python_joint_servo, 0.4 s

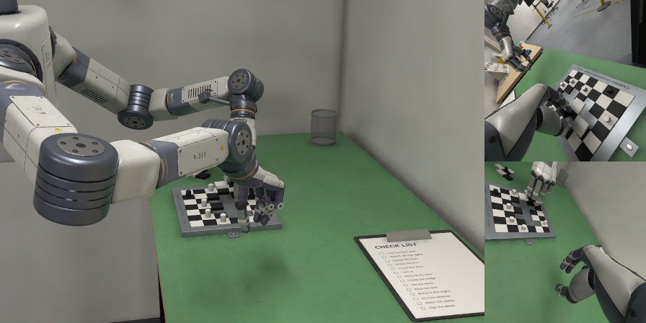R joints 66 68 -78 116 73 -48 8, 502 -232 903, 0 0 -100, 75 67 0, 30, tips 15 24 124, 24 70 125, 6 69 125, -10 40 66, -21 39 60. L joints 47 24 -41 84 82 -95 -69, 523 90 872, 2 0 -100, 36 93 0, 6, tips 15 -37 124, 23 -58 125, 6 -57 125, -10 -42 58, -21 -41 52. Torso joints 688. Base. Camera 265 -1307 1432, 18 92 -35, 98 -20 0
right.servo_j([1.154, 1.190, -1.365, 2.020, 1.278, -0.830, 0.131])
right.gripper.move(0.030)
right.move_thumb(0.015, 0.024, 0.124)
right.move_index(0.024, 0.070, 0.125)
right.move_middle(0.006, 0.069, 0.125)
right.move_ring(-0.010, 0.040, 0.066)
right.move_little(-0.021, 0.039, 0.060)
left.servo_j([0.816, 0.415, -0.710, 1.467, 1.423, -1.662, -1.199])
left.gripper.move(0.006)
left.move_thumb(0.015, -0.037, 0.124)
left.move_index(0.023, -0.058, 0.125)
left.move_middle(0.006, -0.057, 0.125)
left.move_ring(-0.010, -0.042, 0.058)
left.move_little(-0.021, -0.041, 0.052)
torso.move(0.688)
base.move(0.000, 0.000, 0.000)

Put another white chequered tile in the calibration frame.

right.move_index(0.024, 0.069, 0.125)
right.move_little(-0.021, 0.039, 0.059)
left.servo_j([0.785, 0.405, -0.746, 1.459, 1.419, -1.668, -1.282])
left.gripper.move(0.000)
left.move_thumb(0.014, -0.042, 0.122)
left.move_index(0.023, -0.056, 0.124)
left.move_middle(0.006, -0.054, 0.124)
left.move_ring(-0.011, -0.042, 0.057)
left.move_little(-0.022, -0.041, 0.053)
